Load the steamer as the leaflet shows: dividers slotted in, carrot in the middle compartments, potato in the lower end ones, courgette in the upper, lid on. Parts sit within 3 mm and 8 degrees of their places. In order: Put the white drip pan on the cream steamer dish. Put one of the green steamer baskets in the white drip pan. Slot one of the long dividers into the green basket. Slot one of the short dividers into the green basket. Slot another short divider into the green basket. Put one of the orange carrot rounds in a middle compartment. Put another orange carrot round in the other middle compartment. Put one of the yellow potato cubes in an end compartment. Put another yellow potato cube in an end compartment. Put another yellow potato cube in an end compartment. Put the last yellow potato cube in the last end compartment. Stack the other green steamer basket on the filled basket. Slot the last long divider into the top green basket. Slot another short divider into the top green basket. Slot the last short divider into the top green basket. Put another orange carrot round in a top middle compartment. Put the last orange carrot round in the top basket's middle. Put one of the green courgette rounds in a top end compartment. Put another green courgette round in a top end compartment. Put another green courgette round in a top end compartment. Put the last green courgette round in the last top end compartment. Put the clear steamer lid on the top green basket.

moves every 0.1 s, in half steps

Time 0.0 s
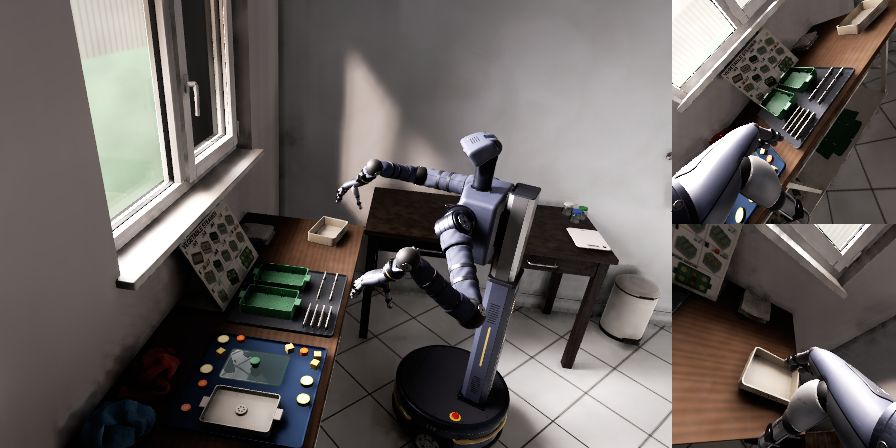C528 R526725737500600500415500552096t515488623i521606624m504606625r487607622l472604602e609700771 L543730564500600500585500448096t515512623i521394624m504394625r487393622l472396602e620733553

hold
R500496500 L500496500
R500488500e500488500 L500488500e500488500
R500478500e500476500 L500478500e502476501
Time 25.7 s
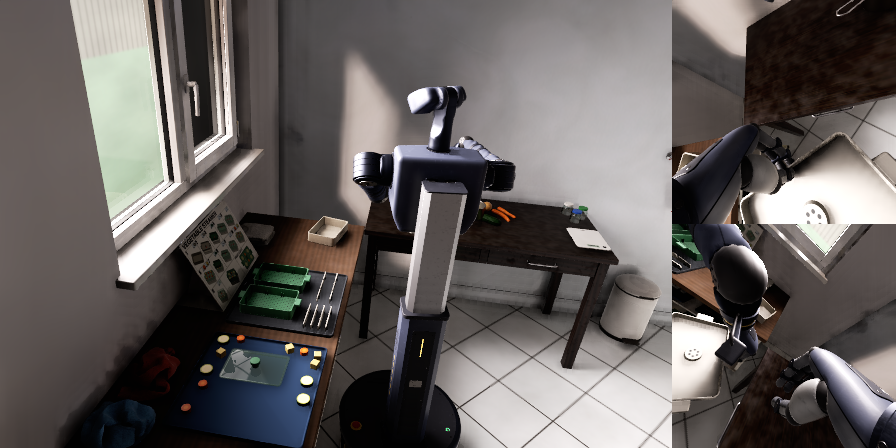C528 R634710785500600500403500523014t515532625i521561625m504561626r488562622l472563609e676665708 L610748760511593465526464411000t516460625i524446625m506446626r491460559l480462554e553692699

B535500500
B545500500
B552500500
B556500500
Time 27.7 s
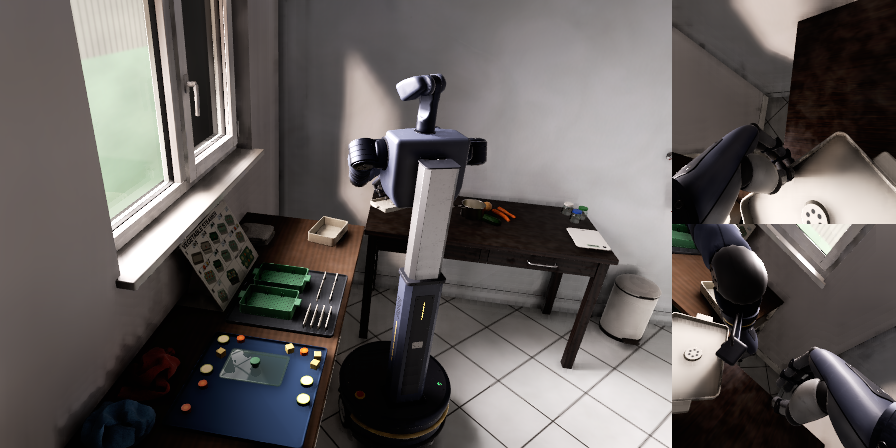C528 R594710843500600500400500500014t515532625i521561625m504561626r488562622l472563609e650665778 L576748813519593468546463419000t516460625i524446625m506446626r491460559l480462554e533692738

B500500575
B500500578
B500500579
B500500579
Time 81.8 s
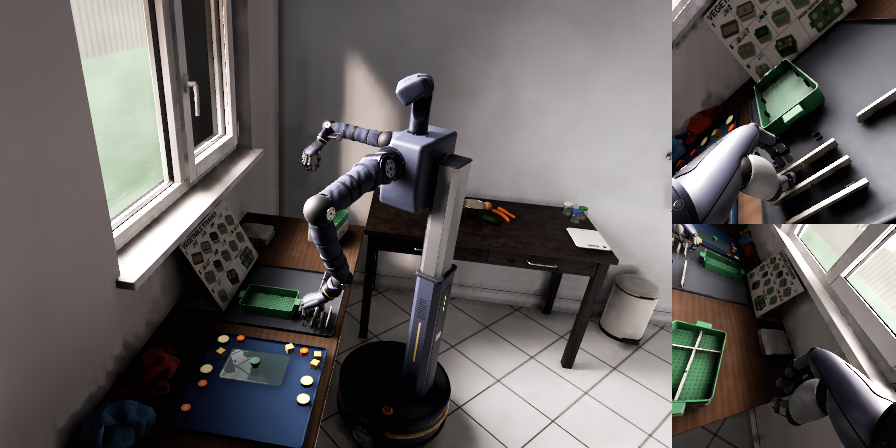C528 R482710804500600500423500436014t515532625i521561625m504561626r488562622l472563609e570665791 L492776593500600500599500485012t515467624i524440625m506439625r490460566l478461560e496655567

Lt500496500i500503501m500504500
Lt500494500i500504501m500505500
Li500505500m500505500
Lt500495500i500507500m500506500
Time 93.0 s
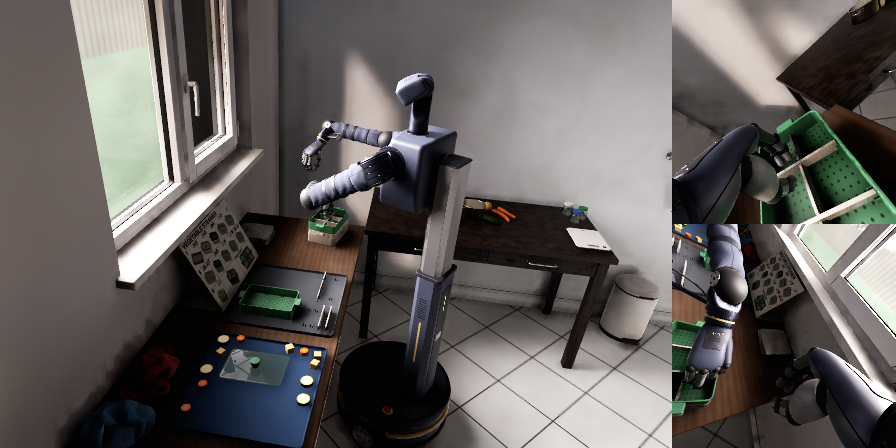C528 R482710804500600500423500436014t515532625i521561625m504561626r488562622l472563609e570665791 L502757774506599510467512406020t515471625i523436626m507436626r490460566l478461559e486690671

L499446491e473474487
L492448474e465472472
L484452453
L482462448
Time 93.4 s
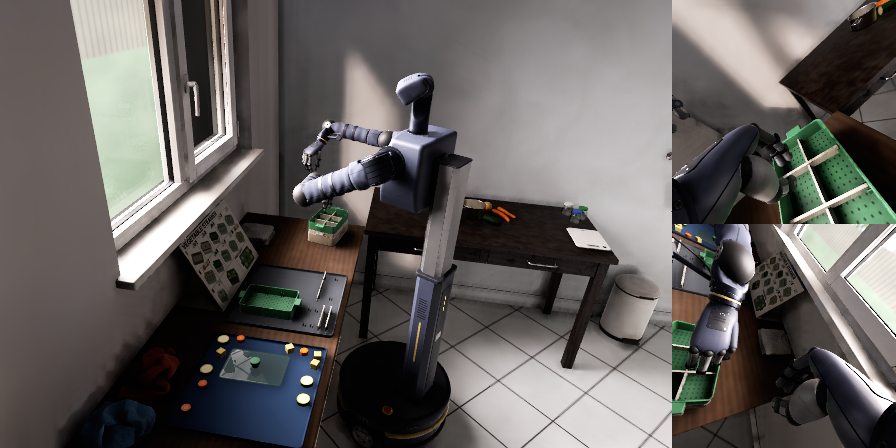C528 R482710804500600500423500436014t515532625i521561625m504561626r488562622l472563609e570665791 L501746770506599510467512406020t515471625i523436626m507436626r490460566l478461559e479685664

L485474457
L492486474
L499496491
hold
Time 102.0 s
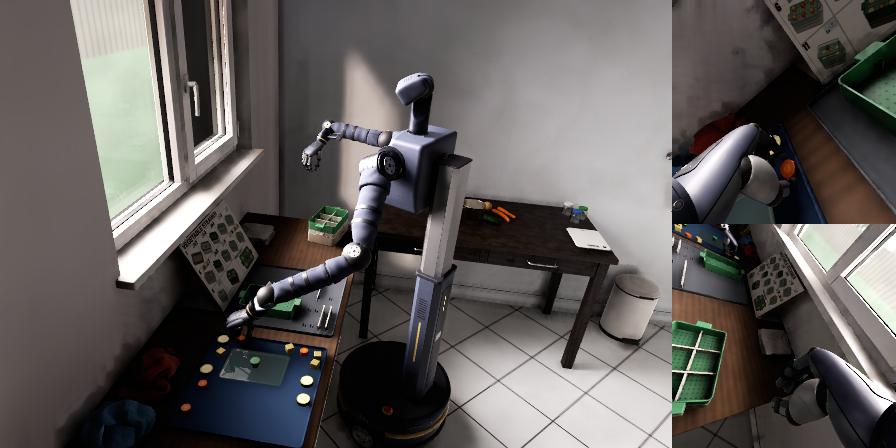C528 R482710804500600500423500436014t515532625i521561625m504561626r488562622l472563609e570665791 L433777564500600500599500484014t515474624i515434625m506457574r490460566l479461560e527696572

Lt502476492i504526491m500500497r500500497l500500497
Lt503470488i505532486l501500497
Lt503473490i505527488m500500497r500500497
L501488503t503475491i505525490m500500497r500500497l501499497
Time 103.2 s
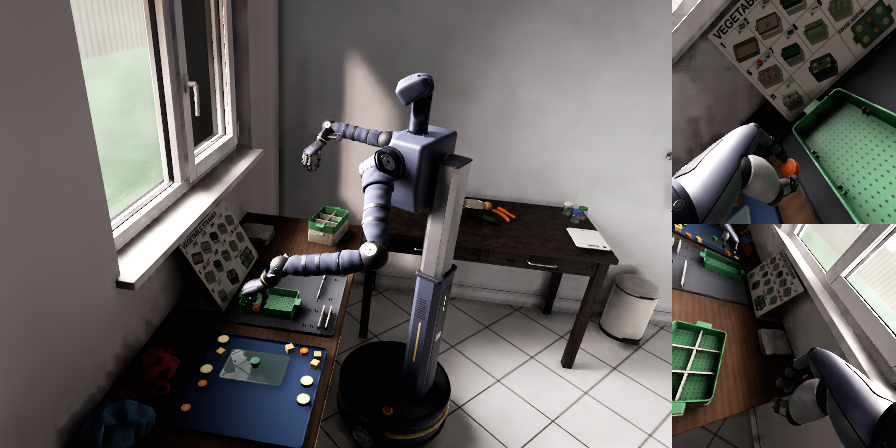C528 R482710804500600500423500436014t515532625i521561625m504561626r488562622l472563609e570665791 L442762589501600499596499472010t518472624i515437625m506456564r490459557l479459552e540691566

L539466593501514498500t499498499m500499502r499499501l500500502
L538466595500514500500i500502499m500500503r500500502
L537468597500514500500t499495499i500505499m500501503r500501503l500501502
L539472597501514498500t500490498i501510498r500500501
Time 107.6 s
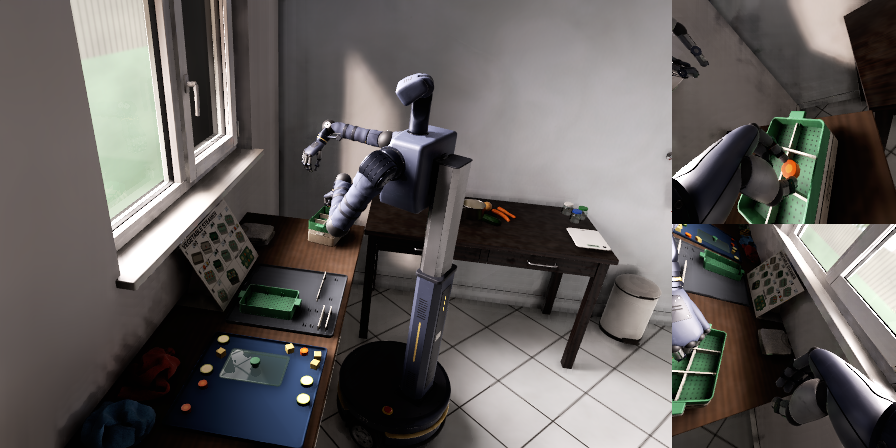C528 R482710804500600500423500436014t515532625i521561625m504561626r488562622l472563609e570665791 L512749761502600495541495409012t515473624i515436626m506456564r490457557l478458552e513715663

L499534502t500494499i500507498r500500499
L500536500501502498500t501495499i501505499m500500501l501501500
L498532499t501496499i501504499m500500503r500501502l501501502
L498524499500500500500t501497499i501503499m500500504r500501503l501501503
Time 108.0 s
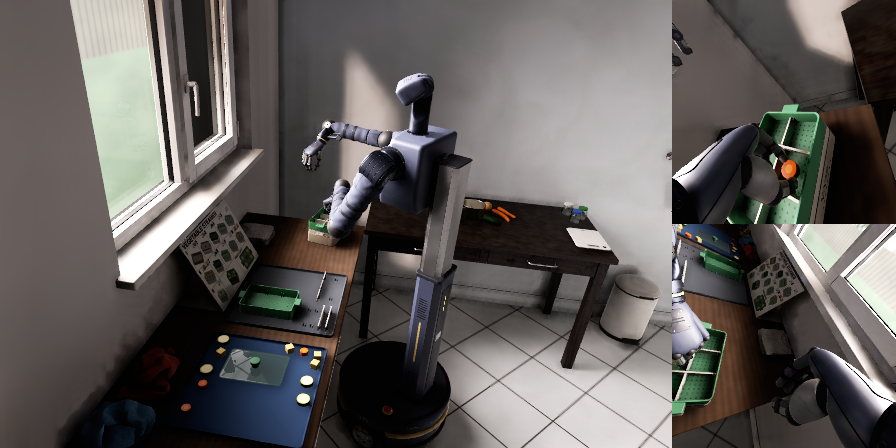C528 R482710804500600500423500436014t515532625i521561625m504561626r488562622l472563609e570665791 L512756762503600495540495408013t515474624i515436626m506456564r490457557l478459552e514716662

L501516498i500503499m500500504r500501504l501501503
L500506500i500504499m500500504r500501503l500501503
L498502499t500492498i500508498
Lt501487497i502512497m500500499r500500499l500500499
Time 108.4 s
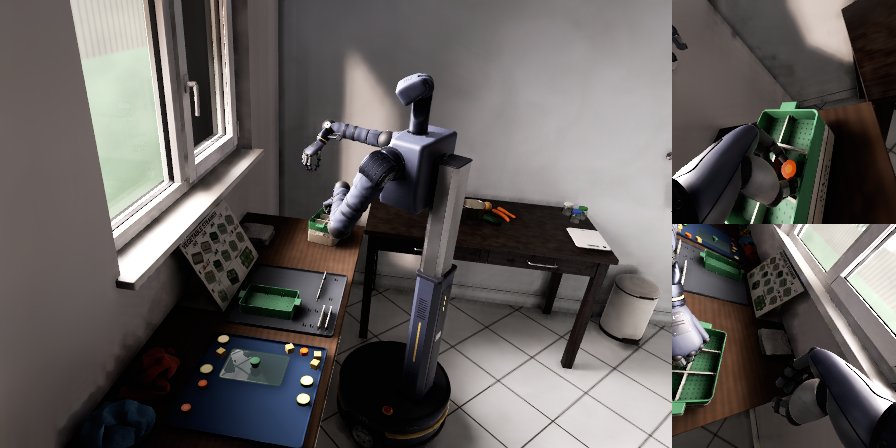C528 R482710804500600500423500436014t515532625i521561625m504561626r488562622l472563609e570665791 L512758762502600495540495409013t515473624i515436625m506456569r490459561l478460556e515716661

Lt501484496i503516495m500500497r500499497
Ll501499498
Lt501488497i502512496m500500497r500499497l501499498
Lt500493499i500507498m500500497l500499498
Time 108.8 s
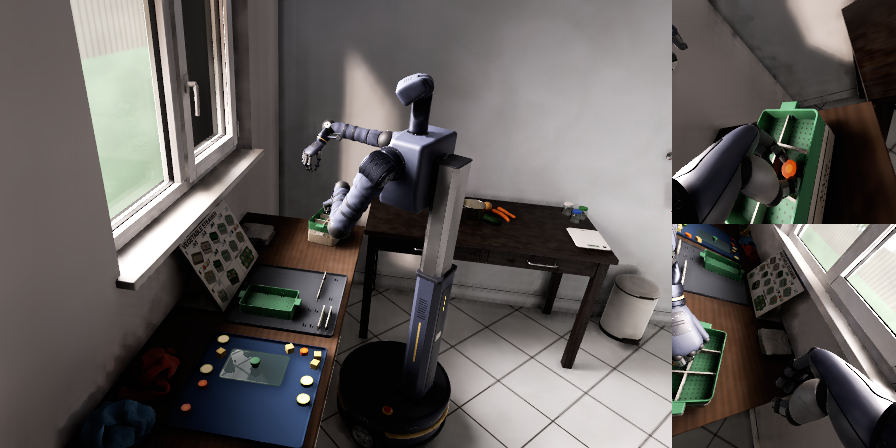C528 R482710804500600500423500436014t515532625i521561625m504561626r488562622l472563609e570665791 L512758761502600495540495409012t515473624i516436625m506456565r490458558l479459553e515716661

Lt500495499i500505499m500499499
L500500500t500497500i500503500r500500501l500500501
Lt501499500i501500500m500500502
Lt501501500i501499500
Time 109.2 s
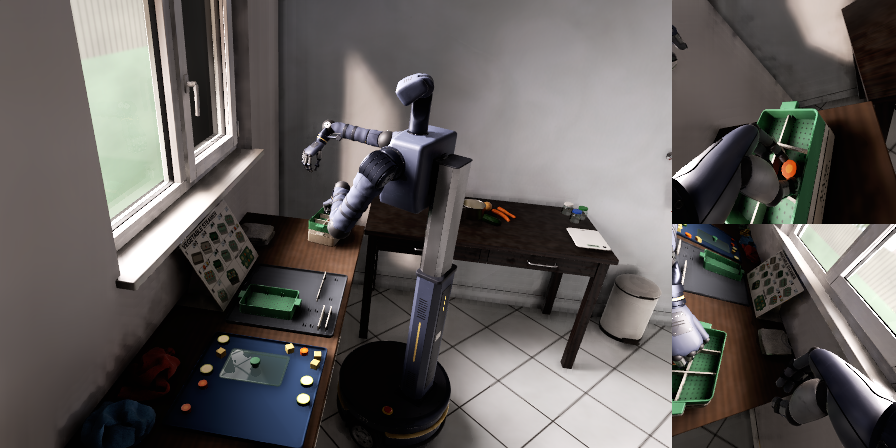C528 R482710804500600500423500436014t515532625i521561625m504561626r488562622l472563609e570665791 L512758761502600495540495409014t515474625i516435626m507456565r490458558l478459553e515716661

Lt500502499i500498499
Lt500504500i500497500
Lt500503500i500497500
Li500496500m500500502r500501501l500501501
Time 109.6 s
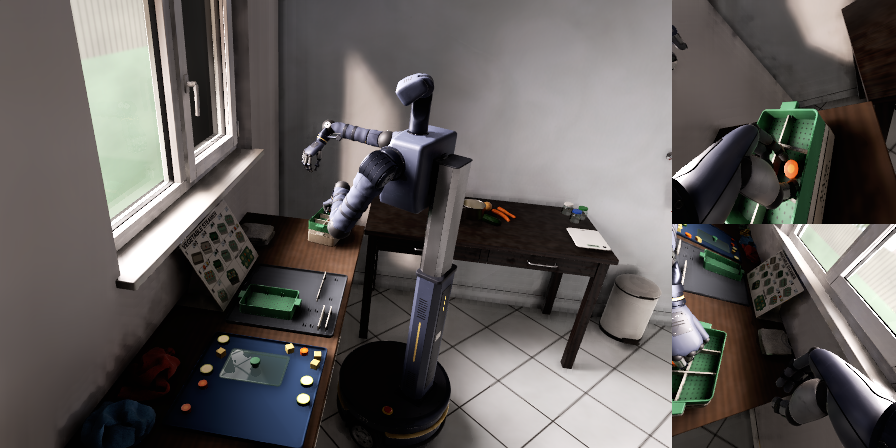C528 R482710804500600500423500436014t515532625i521561625m504561626r488562622l472563609e570665791 L512758762502600495540495409019t515477624i516432626m507456566r490458558l478459553e515716661

Lm500501505r500502503
Li499498500m500500506r500502504l500500502
Lm500500505r500502504l500500502
L501486498m500500504r500501503
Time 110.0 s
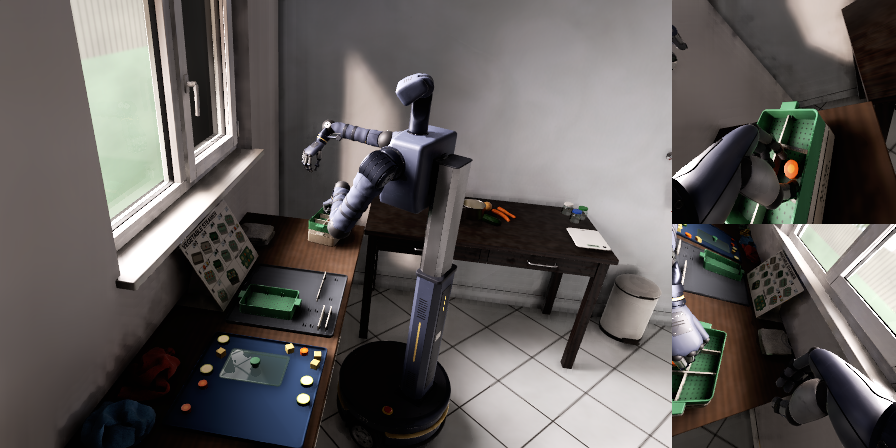C528 R482710804500600500423500436014t515532625i521561625m504561626r488562622l472563609e570665791 L512758761502600495540495409020t515478624i515429626m507456572r490460563l478460556e515716661

L501462498r500500502l500500502
L491450489500496500500r500500502
L476452471500488500500l500500502
L456466449500478500500r500500502
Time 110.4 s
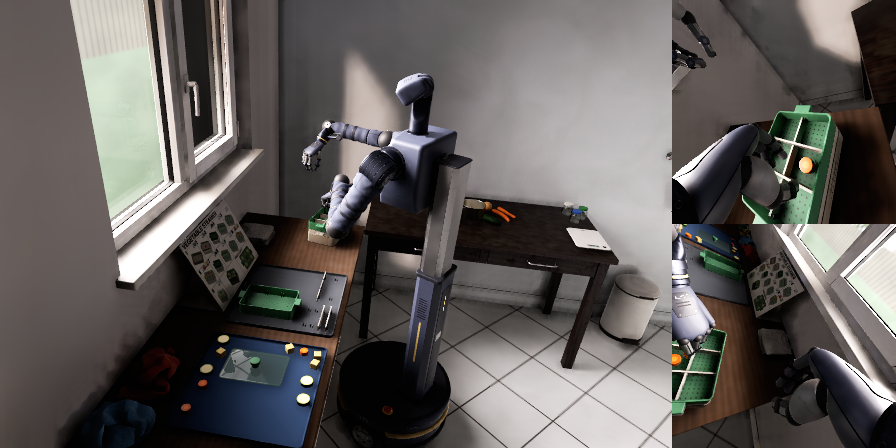C528 R482710804500600500423500436014t515532625i521561625m504561626r488562622l472563609e570665791 L508747757502600496546495411020t515478624i515429626m507457574r490460565l478460558e513716660

L439484429500470500500l501501502
L433498417500466500500l501501502e487510432
L433504410499464502500e489510427
L439504406501466503500e494510422
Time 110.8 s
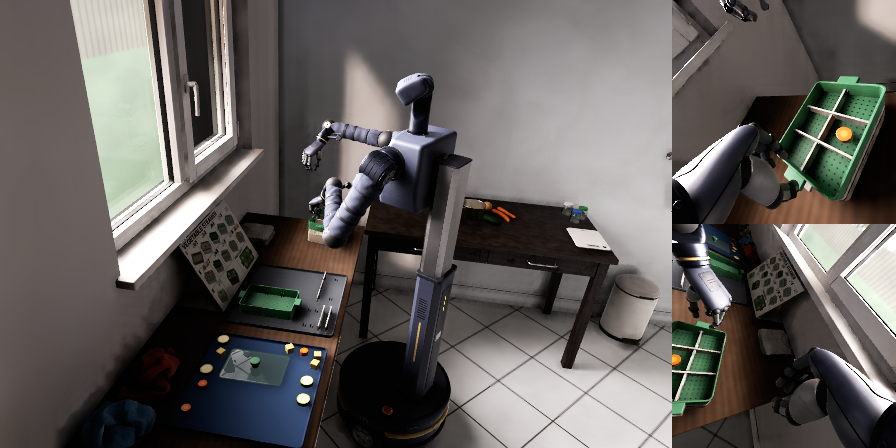C528 R482710804500600500423500436014t515532625i521561625m504561626r488562622l472563609e570665791 L493747739503600497567496426020t515478624i515429626m507457574r490460566l479461560e510718646

L448506403500468500500e500508418
L461506396500470500500
L471508391499474502500
L484508389499476502500
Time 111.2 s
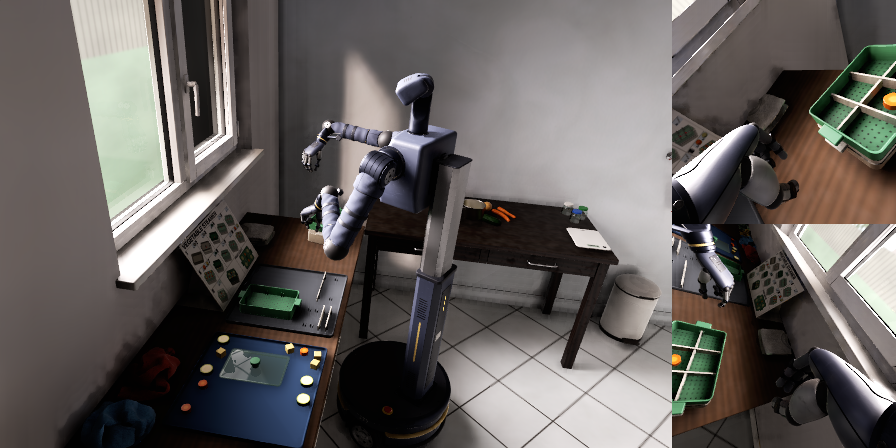C528 R482710804500600500423500436014t515532625i521561625m504561626r488562622l472563609e570665791 L486748715503600499582497442020t515478624i515429626m507457574r490460566l479461560e512720626

L496506391499478502500
L502508393498480499500
L504512394498482499500
L502512393499482502500e521466398
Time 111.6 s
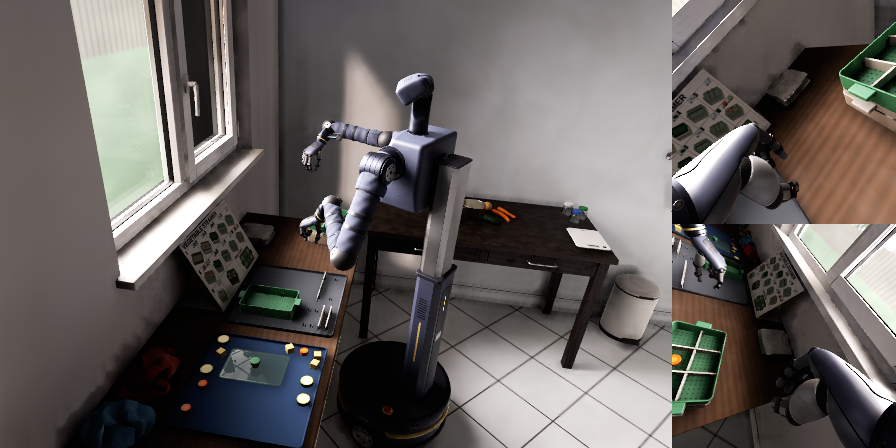C528 R482710804500600500423500436014t515532625i521561625m504561626r488562622l472563609e570665791 L486750691503600499590497456020t515478624i515429626m507457574r490460566l479461560e518717604

L499512390499482502500
L499510388500480500500
L503510389500480500500
L503510389498482499500
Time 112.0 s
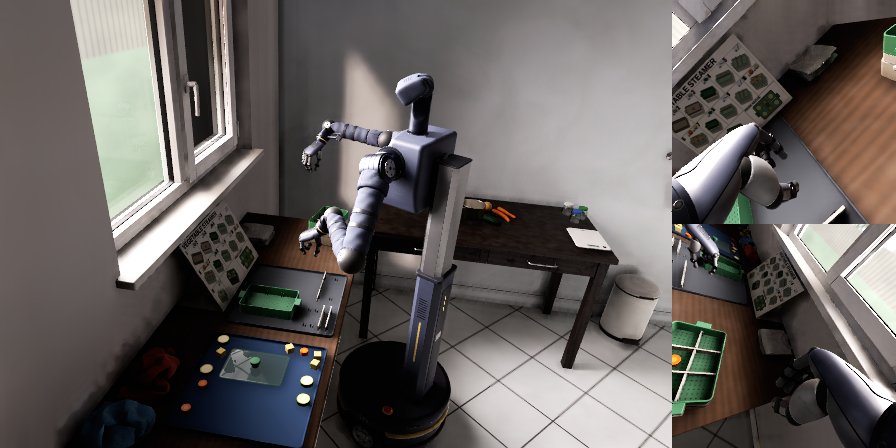C528 R482710804500600500423500436014t515532625i521561625m504561626r488562622l472563609e570665791 L486752667502600500595498469020t515478624i515429626m507457574r490460566l479461560e524705582

L501512389498482499500
L501512389499480502500e522412421
L499514388499480502500e523408430
L501512391499482502500
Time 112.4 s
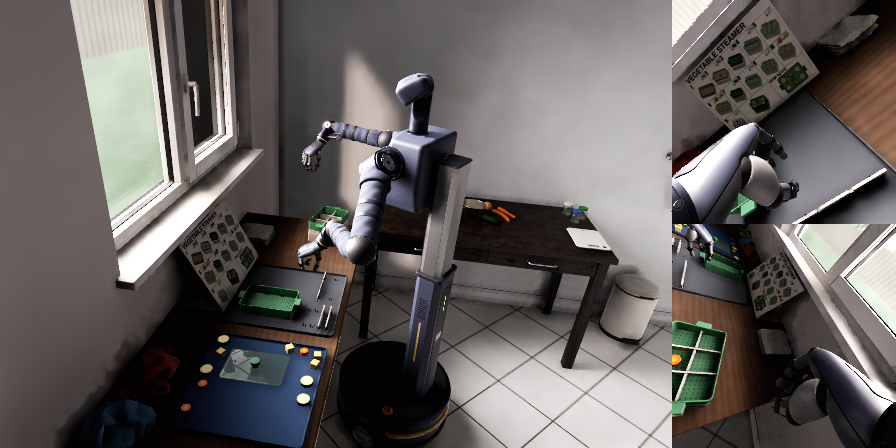C528 R482710804500600500423500436014t515532625i521561625m504561626r488562622l472563609e570665791 L486755642502600500599498483020t515478624i515429626m507457574r490460566l479461560e529686564

L503508389498482499500
L504506400498482499500
L504506419497484501500
L502508431499488502500e598496497
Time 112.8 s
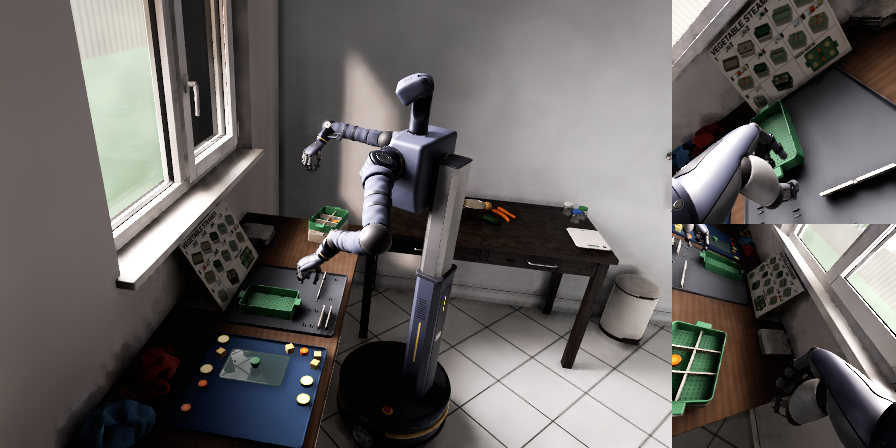C528 R482710804500600500423500436014t515532625i521561625m504561626r488562622l472563609e570665791 L487756622502600500600498495020t515478624i515429626m507457574r490460566l479461560e538670556

L499508432500488500500e648530518
L501512414497484501500e659542540
L502514398499482502500e642532549
L503514389499482502500e608522549
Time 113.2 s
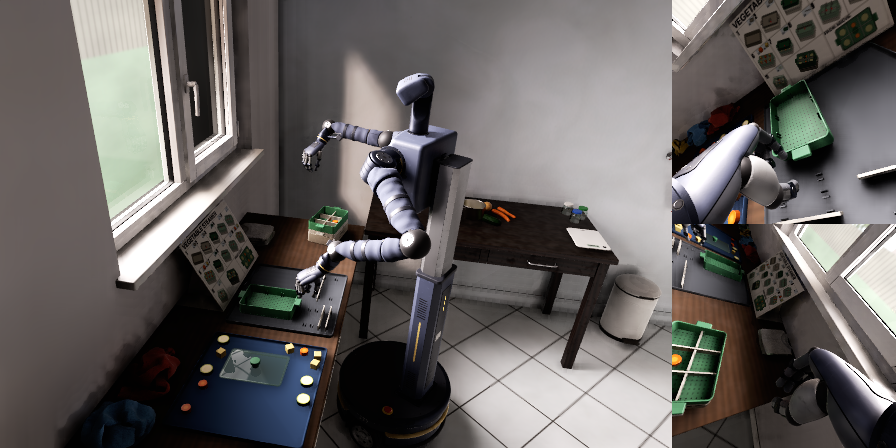C528 R482710804500600500423500436014t515532625i521561625m504561626r488562622l472563609e570665791 L487759605501600501600499506020t515478624i515429626m507457574r490460566l479461560e570677562

L500512386499482502500e575514540
L499512388499480502500e547508528
L499512390499480502500e526504517
L499512390498480499500e511506510
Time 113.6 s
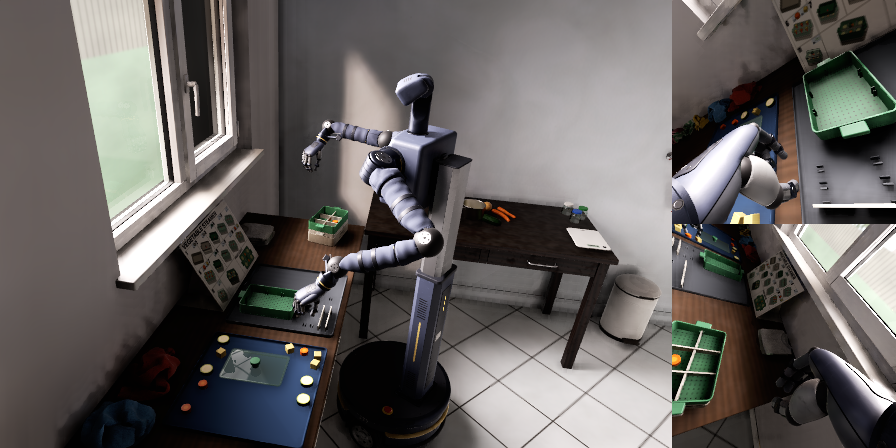C528 R482710804500600500423500436014t515532625i521561625m504561626r488562622l472563609e570665791 L487762577500600501598499522020t515478624i515429626m507457574r490460566l479461560e581678568

L496512391498482499500e505514510
L499514396499482502500e505524516
L503514408499482502500e504528518
L504514436497488501500e502530520
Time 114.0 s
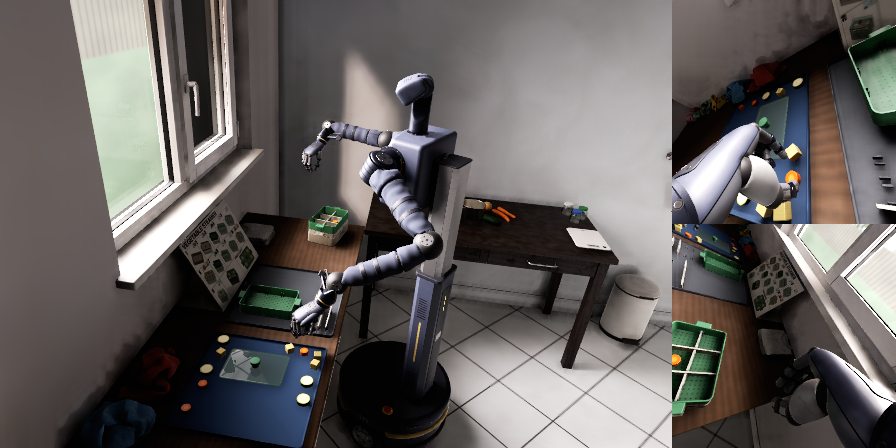C528 R482710804500600500423500436014t515532625i521561625m504561626r488562622l472563609e570665791 L487765556500600500594500535020t515478624i515429626m507457574r490460566l479461560e582682571

L504516463498494499500e500530519
L501510484e501524517
L500504494e502516513
L501502496e504514512
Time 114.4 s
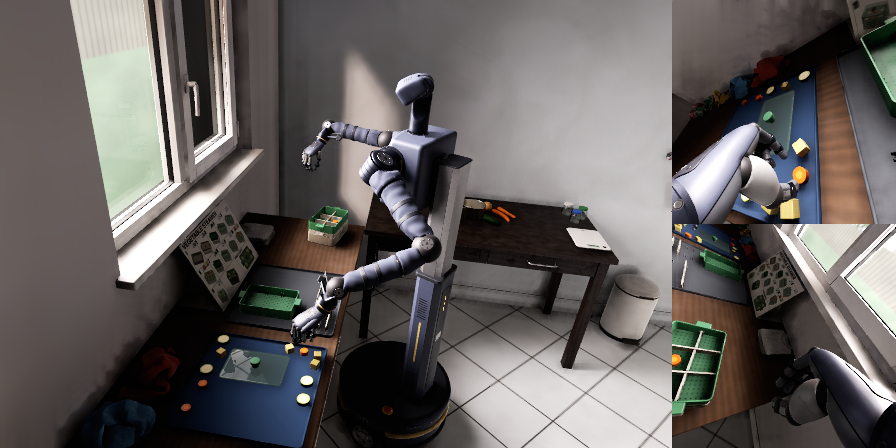C528 R482710804500600500423500436014t515532625i521561625m504561626r488562622l472563609e570665791 L487767552500600500593500536020t515478624i515429626m507457574r490460566l479461560e582686574

Le504512512
hold
hold
hold
hold
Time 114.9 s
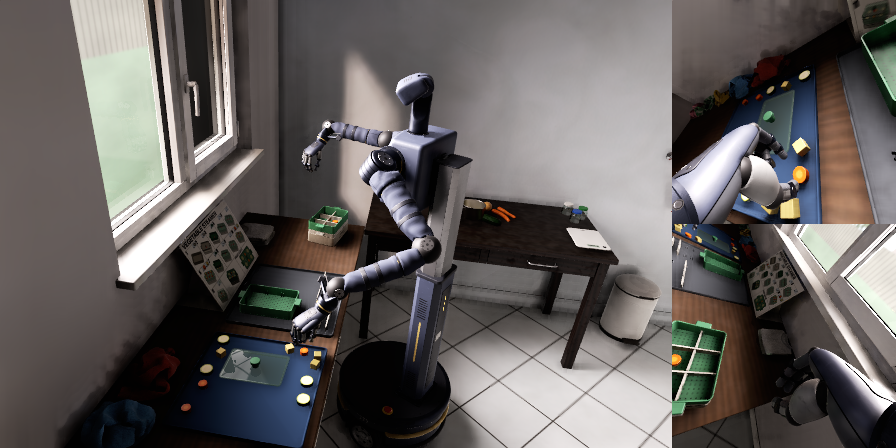C528 R482710804500600500423500436014t515532625i521561625m504561626r488562622l472563609e570665791 L487767552500600500593500536020t515478624i515429626m507457574r490460566l479461560e582688576

L503522499500504500500t500502500i500498500e496512505
L504544499500508500500e491520509
L502546501e489520509
L500538500500504500500e489516507
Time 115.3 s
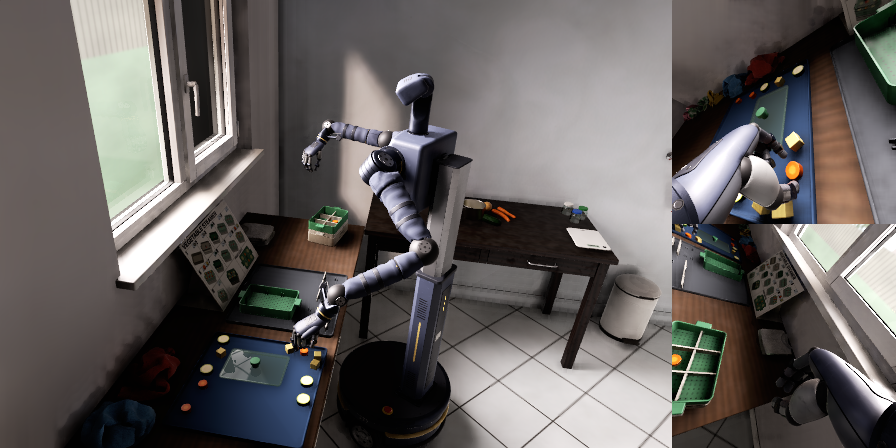C528 R482710804500600500423500436014t515532625i521561625m504561626r488562622l472563609e570665791 L488774552500600500595500533023t515479624i515427626m507457574r490460566l479461560e581691577

L499522502e494510504
hold
hold
hold
Lt500495500i500505500
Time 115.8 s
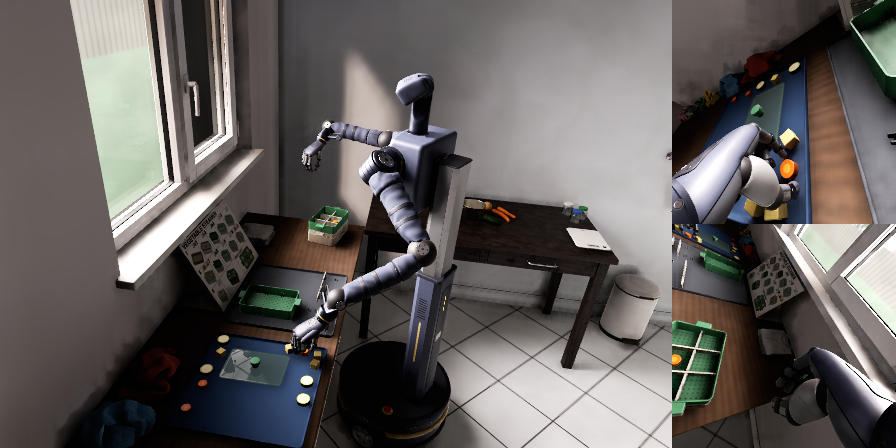C528 R482710804500600500423500436014t515532625i521561625m504561626r488562622l472563609e570665791 L488777552500600500595500532023t515479624i515427626m507457574r490460566l479461560e580693578

Li500506500
L502500501t500495500i500506500
Lt500495500i500505500
Lt500499500i500502500
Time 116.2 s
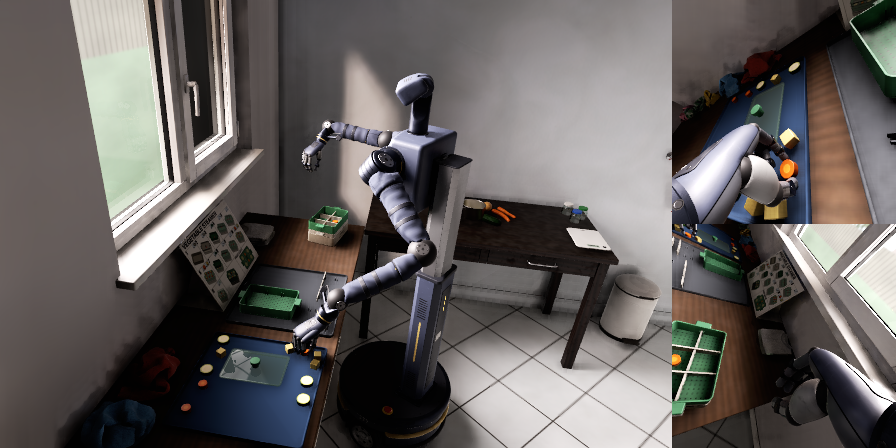C528 R482710804500600500423500436014t515532625i521561625m504561626r488562622l472563609e570665791 L488777552500600500595500532014t515474624i515433626m507457574r490460566l479461560e580693578

Lt501490498i502512497m500500499r500499499l500500499
Lt502478493i504523492m500500497r500500497l500500497
Lt502473490i504527489
Lt502476492i503522492m500500497r500500497l501500497
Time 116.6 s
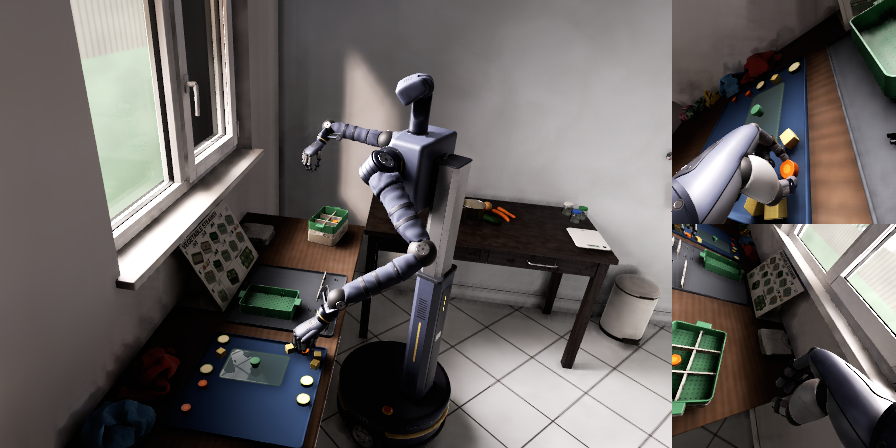C528 R482710804500600500423500436014t515532625i521561625m504561626r488562622l472563609e570665791 L488777552500600500595500532011t515472624i516436625m507456572r490460564l479461557e580693578

Lt502481494i502519493m500500497r500500497l501499498
L500496500t502489497i502511497m500500497r500500497l501499498
L500478506t501494498i500507498m500500497r500500497l500500498
L500460519499502502500t501494499i501506499m500500497r500500497l500500498
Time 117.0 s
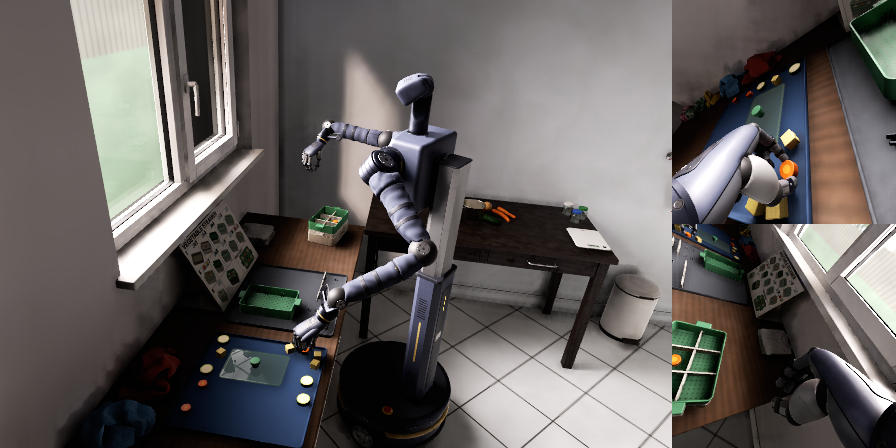C528 R482710804500600500423500436014t515532625i521561625m504561626r488562622l472563609e570665791 L488775553500600500595500532012t515473624i515436625m507456568r491460561l479460555e581692578

L502462551499510502500t501495499i501505499m500500497l500500498
L504474583500516500500t501493499m500499498r499499499l500499499
L504484602500518500500l500499499
L503486606502520501500t501492498i501507498m500499499r499498499
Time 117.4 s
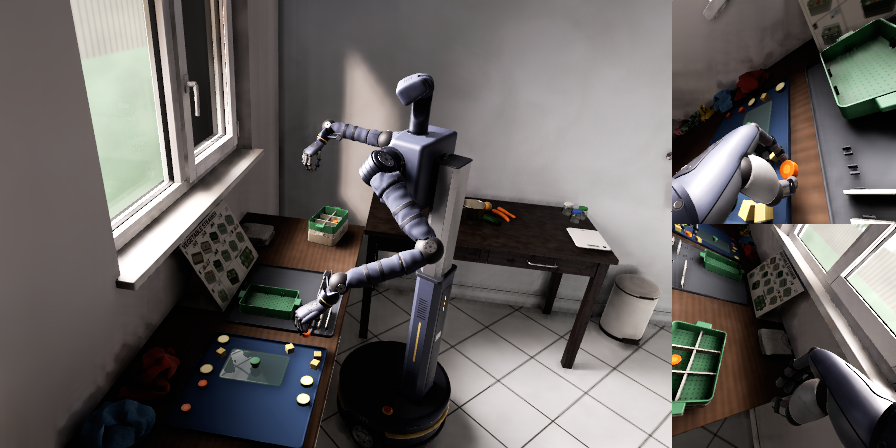C528 R482710804500600500423500436014t515532625i521561625m504561626r488562622l472563609e570665791 L489768569499600499598501522013t515473624i515435626m507456565r490460559l479459553e587692583

L501486606502520501500t500494499i500506499
L501488604500520500500
L503486606500520500500
L502484608501520503500m500501501l500500501
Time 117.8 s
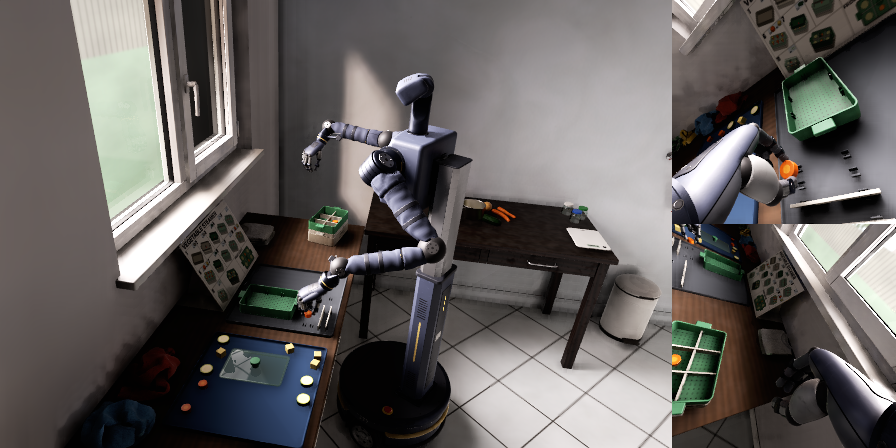C528 R482710804500600500423500436014t515532625i521561625m504561626r488562622l472563609e570665791 L489765592499600499600501507013t515473624i515435626m507455565r490458558l478459553e590696590

L499484609501520503500t501496499i501505499m500501502r500500501
L499486609502520501500
L501488606500520500500m500500502r500500502l501501501e492518516
L501486604500522500500t500496499i500504499l501501501e484512499
